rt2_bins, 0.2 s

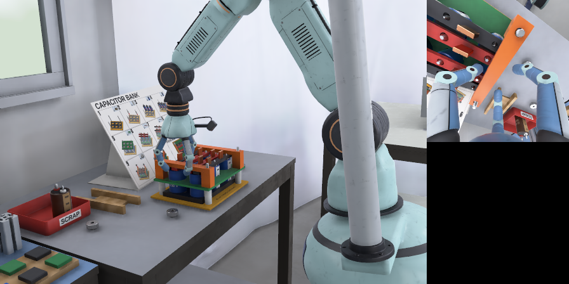R 439 -16 111, 2 -4 -100, 3 100 -4, 61, tips 0 -38 147, 33 19 146, -33 20 146. Base. Camera -218 948 493, 48 -84 -26, -87 -49 -2

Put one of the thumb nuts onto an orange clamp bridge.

0 127 131 142 129 129 126 164 128 132 128 125 127 128 133 125 128 128 128 128
